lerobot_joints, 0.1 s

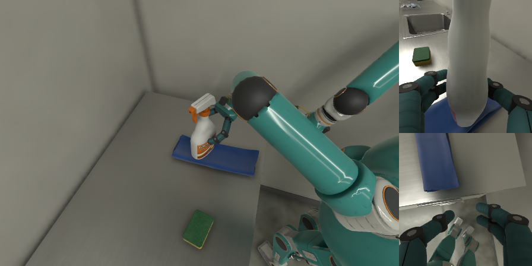R joints 159 22 -109 115 112 -37 165, 312 143 1033, 29 23 -93, 62 -78 0, 34, tips 0 -26 145, 12 25 147, -12 25 146. L joints 127 55 -126 96 -87 111 65, 454 392 1050, -21 85 -48, 97 24 1, 50, tips 0 34 145, 12 -33 146, -12 -33 147. Torso joints 462. Camera 81 613 1620, 54 -28 -79, -46 -89 0
{"right_j1.pos": 158.8, "right_j2.pos": 22.1, "right_j3.pos": -108.8, "right_j4.pos": 114.8, "right_j5.pos": 111.6, "right_j6.pos": -36.8, "right_j7.pos": 165.0, "right_grip.pos": 27, "right_thumb_x.pos": 0.0, "right_thumb_y.pos": -26.5, "right_thumb_z.pos": 145.3, "right_index_x.pos": 11.5, "right_index_y.pos": 24.7, "right_index_z.pos": 146.6, "right_middle_x.pos": -11.5, "right_middle_y.pos": 25.2, "right_middle_z.pos": 146.5, "left_j1.pos": 127.0, "left_j2.pos": 55.4, "left_j3.pos": -125.9, "left_j4.pos": 96.5, "left_j5.pos": -87.5, "left_j6.pos": 111.0, "left_j7.pos": 65.4, "left_grip.pos": 39, "left_thumb_x.pos": 0.0, "left_thumb_y.pos": 33.9, "left_thumb_z.pos": 145.1, "left_index_x.pos": 11.5, "left_index_y.pos": -33.3, "left_index_z.pos": 146.4, "left_middle_x.pos": -11.5, "left_middle_y.pos": -32.5, "left_middle_z.pos": 146.6, "t1.pos": 461.5}

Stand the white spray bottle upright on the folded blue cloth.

{"right_j1.pos": 159.4, "right_j2.pos": 22.3, "right_j3.pos": -108.6, "right_j4.pos": 115.0, "right_j5.pos": 111.7, "right_j6.pos": -37.1, "right_j7.pos": 165.2, "right_grip.pos": 28, "right_thumb_x.pos": 0.0, "right_thumb_y.pos": -26.7, "right_thumb_z.pos": 145.7, "right_index_x.pos": 11.5, "right_index_y.pos": 25.0, "right_index_z.pos": 146.7, "right_middle_x.pos": -11.5, "right_middle_y.pos": 25.7, "right_middle_z.pos": 146.7, "left_j1.pos": 127.3, "left_j2.pos": 51.7, "left_j3.pos": -125.1, "left_j4.pos": 98.3, "left_j5.pos": -82.5, "left_j6.pos": 111.8, "left_j7.pos": 71.4, "left_grip.pos": 28, "left_thumb_x.pos": 0.0, "left_thumb_y.pos": 4.3, "left_thumb_z.pos": 135.2, "left_index_x.pos": 11.5, "left_index_y.pos": -9.9, "left_index_z.pos": 141.0, "left_middle_x.pos": -11.5, "left_middle_y.pos": -8.0, "left_middle_z.pos": 140.2, "t1.pos": 460.0}
